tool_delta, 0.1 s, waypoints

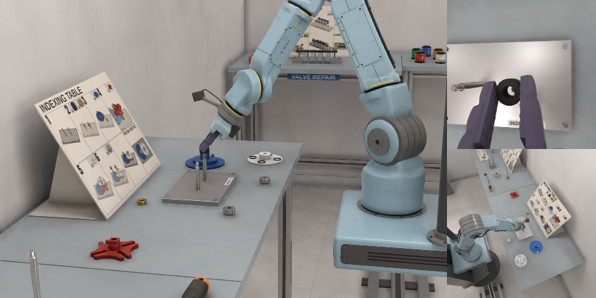R -57 481 1710, -64 77 4, 5 0 100, 22. Base. Camera 1387, -1 28 96, 100 2 0

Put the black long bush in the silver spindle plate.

R491501512500500500492 B500500500
